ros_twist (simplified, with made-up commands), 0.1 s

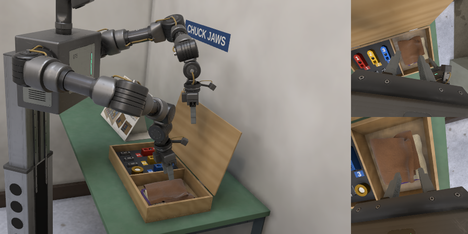R 547 -57 156, 22 18 -96, 62 -79 -1, 40. L 595 92 349, 18 -6 -98, 17 -98 9, 40. Base. Camera 780 -1303 880, -17 92 -35, 97 23 12

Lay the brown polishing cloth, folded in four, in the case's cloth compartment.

right_twist: {linear: {x: 0.021, y: 0.019, z: -0.042}, angular: {x: -0.13, y: 0.14, z: 0.01}}
right_gripper: {position: 0.040}
left_twist: {linear: {x: -0.009, y: 0.113, z: 0.104}, angular: {x: 0.16, y: 0.00, z: -0.62}}
left_gripper: {position: 0.040}
cmd_vel: {linear: {x: 0.000, y: 0.000}, angular: {z: 0.00}}
